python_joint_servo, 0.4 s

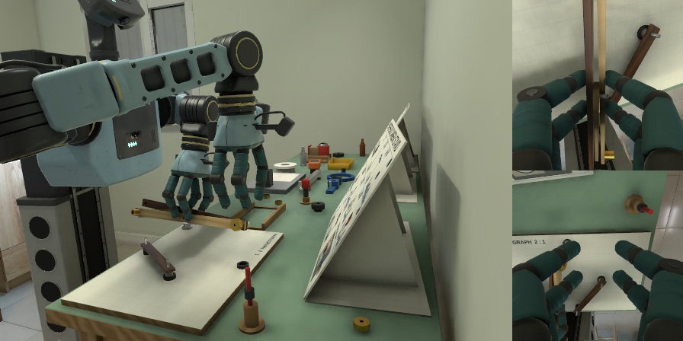R joints 92 60 -78 113 -84 103 -26, 431 -242 166, 0 0 -100, -19 -98 0, 34, tips 18 -25 131, 19 25 131, -19 25 131, -19 -25 131. L joints 80 8 -84 114 -94 82 -7, 269 -107 89, -13 -25 -96, -35 -89 28, 11, tips 19 12 130, 19 -15 131, -19 -15 131, -19 13 130. Torso joints 610. Base. Camera 585 -805 326, -22 96 -20, 98 21 -5
right.servo_j([1.606, 1.055, -1.353, 1.973, -1.459, 1.792, -0.450])
right.gripper.move(0.034)
right.move_thumb(0.018, -0.025, 0.131)
right.move_index(0.019, 0.025, 0.131)
right.move_middle(-0.019, 0.025, 0.131)
right.move_ring(-0.019, -0.025, 0.131)
left.servo_j([1.402, 0.146, -1.468, 1.986, -1.633, 1.433, -0.130])
left.gripper.move(0.011)
left.move_thumb(0.019, 0.012, 0.130)
left.move_index(0.019, -0.015, 0.131)
left.move_middle(-0.019, -0.015, 0.131)
left.move_ring(-0.019, 0.013, 0.130)
torso.move(0.610)
base.move(0.000, 0.000, 0.000)

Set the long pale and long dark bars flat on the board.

right.move_index(0.019, 0.025, 0.132)
left.servo_j([1.274, 0.366, -1.392, 2.122, -1.643, 1.246, -0.234])
left.gripper.move(0.000)
left.move_thumb(0.019, -0.011, 0.118)
left.move_index(0.019, 0.020, 0.109)
left.move_middle(-0.019, 0.020, 0.109)
left.move_ring(-0.019, -0.019, 0.109)
